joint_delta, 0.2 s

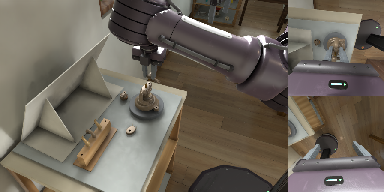R joints -27 142 31 115 -60 36 152, 446 -252 286, 0 0 -100, 0 -100 0, 110. L joints 109 27 -118 96 -67 16 86, 505 115 161, 1 -4 -100, -95 -31 1, 22. Torso joints 730. Base. Camera 49 647 731, 48 -53 -70, -75 -67 -1

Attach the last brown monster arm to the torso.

R500499500500500500500500 L494502499502505492500491 B500500500
